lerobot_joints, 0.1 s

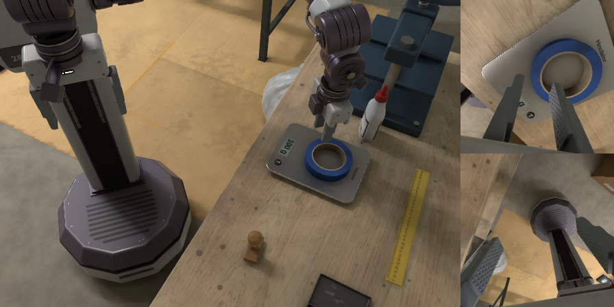R joints 137 -9 -100 77 -84 49 174, 439 86 323, 0 0 -100, 0 -100 0, 104. L joints 125 72 -134 80 -82 12 3, 424 572 79, 0 1 -100, 100 -3 0, 35. Torso joints 744. Camera 966 178 854, -57 17 -80, 29 96 0
{"right_j1.pos": 137.0, "right_j2.pos": -9.4, "right_j3.pos": -100.4, "right_j4.pos": 76.6, "right_j5.pos": -84.1, "right_j6.pos": 48.8, "right_j7.pos": 174.1, "right_grip.pos": 100, "left_j1.pos": 125.4, "left_j2.pos": 71.8, "left_j3.pos": -133.6, "left_j4.pos": 79.7, "left_j5.pos": -82.2, "left_j6.pos": 11.8, "left_j7.pos": 3.1, "left_grip.pos": 33, "t1.pos": 744.4}

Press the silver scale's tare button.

{"right_j1.pos": 137.0, "right_j2.pos": -9.4, "right_j3.pos": -100.4, "right_j4.pos": 76.6, "right_j5.pos": -84.1, "right_j6.pos": 48.8, "right_j7.pos": 174.1, "right_grip.pos": 100, "left_j1.pos": 126.0, "left_j2.pos": 72.4, "left_j3.pos": -132.4, "left_j4.pos": 84.7, "left_j5.pos": -82.6, "left_j6.pos": 10.7, "left_j7.pos": 3.1, "left_grip.pos": 9, "t1.pos": 744.4}
